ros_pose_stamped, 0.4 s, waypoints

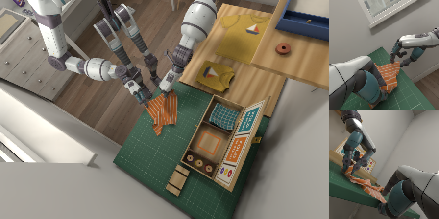R 548 -211 811, 76 -11 -64, 63 -11 77, 11, tips 21 36 154, 23 80 155, 9 54 93. L 597 -76 834, -2 -18 -98, -32 93 -17, 0, tips 15 -46 153, 26 -60 154, 9 -55 87. Base. Camera 990 -231 1666, -36 9 -93, 63 76 -17
right_pose: {position: {x: 0.5484, y: -0.2105, z: 0.8111}, orientation: {x: 0.691, y: 0.587, z: 0.279, w: 0.317}}
right_gripper: {position: 0.0111}
right_thumb: {thumb_x: 0.0212, thumb_y: 0.0356, thumb_z: 0.1536}
right_index: {index_x: 0.0230, index_y: 0.0801, index_z: 0.1554}
right_middle: {middle_x: 0.0087, middle_y: 0.0542, middle_z: 0.0928}
left_pose: {position: {x: 0.5975, y: -0.0757, z: 0.8336}, orientation: {x: 0.159, y: -0.983, z: 0.090, w: 0.022}}
left_gripper: {position: 0.0000}
left_thumb: {thumb_x: 0.0148, thumb_y: -0.0463, thumb_z: 0.1529}
left_index: {index_x: 0.0257, index_y: -0.0603, index_z: 0.1536}
left_middle: {middle_x: 0.0088, middle_y: -0.0546, middle_z: 0.0867}
base: {forward: 0.0000, left: 0.0000, turn_left: 0.000}

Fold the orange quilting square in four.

right_pose: {position: {x: 0.5440, y: -0.2097, z: 0.8163}, orientation: {x: 0.692, y: 0.586, z: 0.280, w: 0.315}}
right_gripper: {position: 0.0000}
right_thumb: {thumb_x: 0.0213, thumb_y: 0.0437, thumb_z: 0.1536}
right_index: {index_x: 0.0247, index_y: 0.0684, index_z: 0.1555}
right_middle: {middle_x: 0.0083, middle_y: 0.0543, middle_z: 0.0922}
left_pose: {position: {x: 0.5976, y: -0.0757, z: 0.8335}, orientation: {x: 0.162, y: -0.982, z: 0.091, w: 0.018}}
left_gripper: {position: 0.0005}
left_thumb: {thumb_x: 0.0213, thumb_y: -0.0501, thumb_z: 0.1526}
left_index: {index_x: 0.0261, index_y: -0.0568, index_z: 0.1526}
left_middle: {middle_x: 0.0089, middle_y: -0.0546, middle_z: 0.0860}
base: {forward: 0.0000, left: 0.0002, turn_left: 0.000}
